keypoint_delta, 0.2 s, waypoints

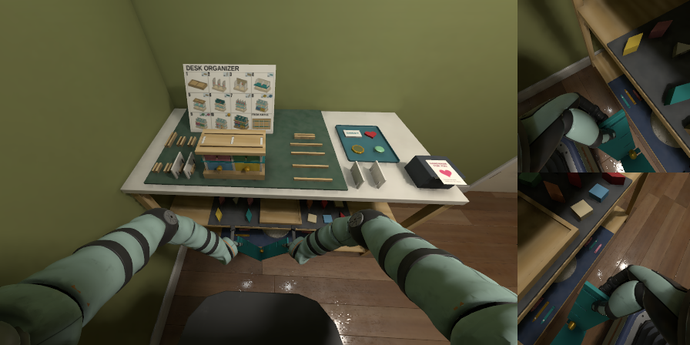R 120 840 252, -61 72 34, 76 65 -1, 1, tips 13 32 104, 18 45 105, 3 46 105. L -94 842 259, 61 71 34, 77 -63 -6, 1, tips 12 -32 104, 17 -45 105, 4 -46 104. Base. Camera 1358, 0 77 64, 100 0 0

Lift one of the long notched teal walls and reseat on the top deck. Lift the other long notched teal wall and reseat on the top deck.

R499485501504504499498498499t502515494i499492497m500495498 L500484500496504499502498499t501484494i500509496m500506497 B501500500
